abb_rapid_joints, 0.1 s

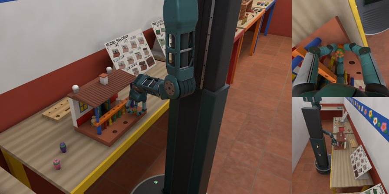R joints 101 -14 89 -33 -37 -119, 3 -284 50, 5 -19 -98, 74 67 -10, 23, tips 0 -19 152, 16 9 152, -18 11 151. Torso joints 836. Base. Camera 692 485 774, -60 -60 -53, -71 71 0
MoveAbsJ [100.5,-14.0,89.0,-33.2,-36.5,-119.4], vmax, fine, tool0;
g_MoveTo 22.8;
Set_thumb [0.0,-19.1,151.7];
Set_index [16.2,9.3,151.9];
Set_middle [-18.5,10.7,151.3];
Set_torso [835.7];
Set_base [0.0,0.0,0.0];

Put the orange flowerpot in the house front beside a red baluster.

MoveAbsJ [100.5,-14.0,89.0,-33.2,-36.5,-119.3], vmax, fine, tool0;
g_MoveTo 8.2;
Set_thumb [0.0,-16.1,150.2];
Set_index [12.2,7.4,150.0];
Set_middle [-15.0,7.2,149.5];
